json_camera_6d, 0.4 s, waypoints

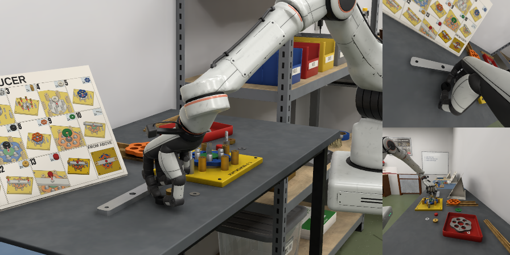R -61 167 1411, 0 97 24, -52 -20 83, 14, tips 24 41 154, 25 91 156, 9 62 91, -14 58 81, -31 59 73. Base. Camera 501, 0 -97 -24
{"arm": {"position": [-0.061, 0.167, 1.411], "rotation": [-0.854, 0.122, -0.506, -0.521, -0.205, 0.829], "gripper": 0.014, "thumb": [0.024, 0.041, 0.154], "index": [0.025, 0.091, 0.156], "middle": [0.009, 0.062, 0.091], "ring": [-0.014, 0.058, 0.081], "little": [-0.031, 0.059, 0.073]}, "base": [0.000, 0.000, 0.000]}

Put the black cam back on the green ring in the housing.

{"arm": {"position": [-0.040, 0.113, 1.447], "rotation": [-0.858, 0.120, -0.499, -0.513, -0.206, 0.833], "gripper": 0.000, "thumb": [0.025, 0.047, 0.152], "index": [0.026, 0.085, 0.154], "middle": [0.009, 0.063, 0.090], "ring": [-0.015, 0.059, 0.080], "little": [-0.030, 0.059, 0.072]}, "base": [0.000, 0.000, 0.000]}
